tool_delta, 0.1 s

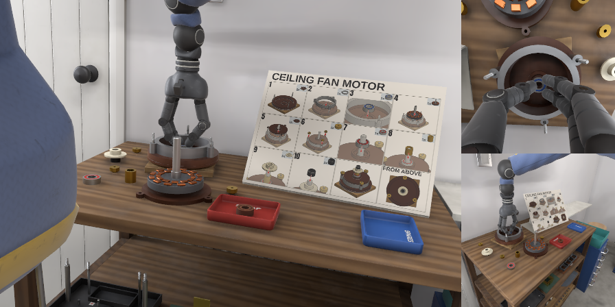R -103 275 1119, 0 100 0, -97 0 25, 9, tips 0 -14 177, 15 17 178, -15 19 178. Base. Camera 350, 2 26 96, 100 -7 0

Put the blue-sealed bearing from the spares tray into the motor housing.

R500500502500500500491t500510496i500492497m500492497
